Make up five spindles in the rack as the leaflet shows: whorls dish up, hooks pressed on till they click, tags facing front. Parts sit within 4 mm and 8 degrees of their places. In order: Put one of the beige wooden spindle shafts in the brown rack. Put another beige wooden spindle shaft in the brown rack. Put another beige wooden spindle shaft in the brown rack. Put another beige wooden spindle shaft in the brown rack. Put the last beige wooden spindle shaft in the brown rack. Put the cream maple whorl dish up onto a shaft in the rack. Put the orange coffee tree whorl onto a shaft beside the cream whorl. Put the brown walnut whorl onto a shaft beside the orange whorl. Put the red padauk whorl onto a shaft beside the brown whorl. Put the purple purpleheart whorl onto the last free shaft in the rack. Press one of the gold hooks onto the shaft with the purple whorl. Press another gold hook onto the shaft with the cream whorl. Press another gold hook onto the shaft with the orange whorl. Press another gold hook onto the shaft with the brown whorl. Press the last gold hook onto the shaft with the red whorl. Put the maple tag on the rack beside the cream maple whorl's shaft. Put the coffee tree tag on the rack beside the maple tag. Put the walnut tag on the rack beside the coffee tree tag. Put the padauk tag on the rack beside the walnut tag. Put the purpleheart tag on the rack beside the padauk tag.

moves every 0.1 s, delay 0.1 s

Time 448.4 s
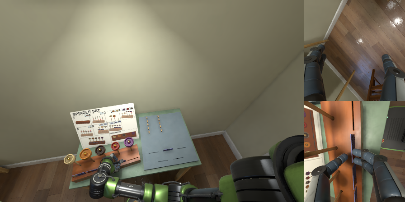C549 R447704301514594530532524409011t500476645i512504644m488504644e530657255 L313723223467591525567541439126t500575645i512426647m488426647e405651230 E491549

R509491491
R513493489
R515495492
R518497496499500500500
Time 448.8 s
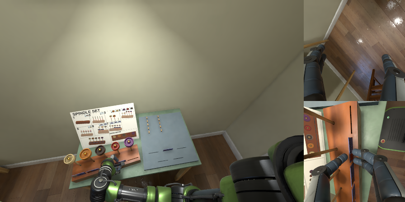C549 R450701298514593533532527409011t500476645i512504644m488504644e533657254 L313723223467591525567541439126t500575645i512426647m488426647e405651230 E491549

R526498501
R536499504498500501500
R547499507497501501500
R554499510497501501500
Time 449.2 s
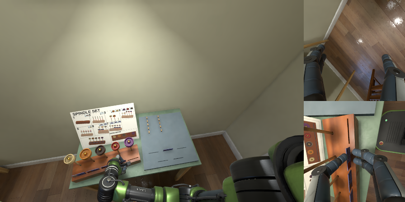C549 R459701299513594531532526409011t500476645i512504644m488504644e541659253 L313723223467591525567541439126t500575645i512426647m488426647e405651230 E491549

R559500513497502501500
R560501516498503500500
R560501518498504500500
R559501520498504500500
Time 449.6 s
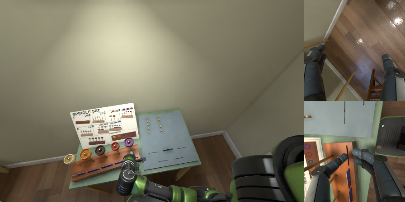C549 R478701303513595527529523407011t500476645i512504644m488504644e557660251 L312723223467591525567541439126t500575645i512426647m488426647e404651230 E491549

R558502522498504500500
R557504523499504500500
R556508524500504500500
R556511525500503500500
